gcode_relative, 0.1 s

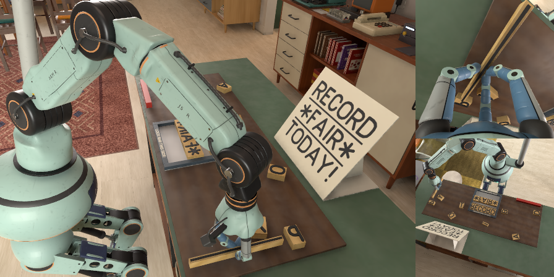R 364 -438 846, 1 -1 -100, 0 100 -1, 7, tips 0 -16 146, 6 7 143, -6 7 143. Base. Camera 192 -799 1435, 23 77 -60, 96 -28 0

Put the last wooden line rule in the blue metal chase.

G91 G1 X-1.6 Y11.8 Z10.9 A-0.1 B-0.5 C-2.5 S0.0
